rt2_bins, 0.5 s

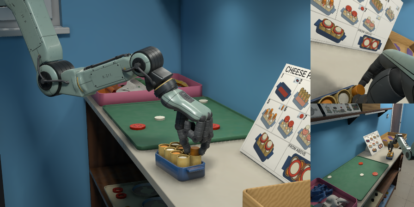R 253 -595 81, 0 -1 -100, 39 -92 1, 9, tips 20 37 149, 21 76 150, 8 54 76, -13 51 67. Base. Camera -686 -1455 501, 66 71 -23, 73 -68 -2

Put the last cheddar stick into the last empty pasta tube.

0 128 128 128 128 128 128 230 127 118 130 127 138 131 128 128 128 128 128 128 128 128 128
